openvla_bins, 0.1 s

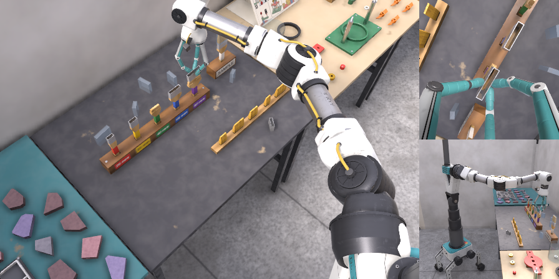R -56 -244 1361, -4 59 81, -70 -59 39, 10, tips 0 -16 199, 10 6 197, -5 4 199. Base. Camera 1188, 0 -54 -84

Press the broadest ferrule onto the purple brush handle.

129 129 130 128 128 128 0 128 128 128 128 128 129 128 128 129 128 128 128
